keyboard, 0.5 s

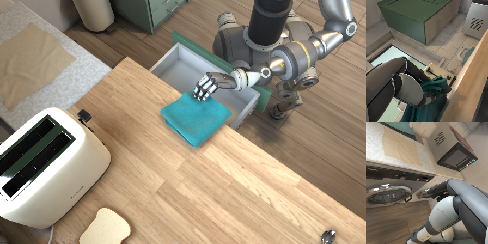R -158 581 932, -1 100 0, -100 -1 -9, 81, tips 13 -10 103, 18 89 104, 3 89 105, -11 90 102, -24 88 86. L 17 745 449, -75 49 -45, 58 80 -10, 6, tips 11 -27 105, 17 -46 106, 4 -45 107, -11 -40 102, -23 -40 92. Camera 1696, -3 90 43, 100 4 0

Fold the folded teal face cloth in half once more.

L> d1 r21 s8 i11 q4 j8 x6
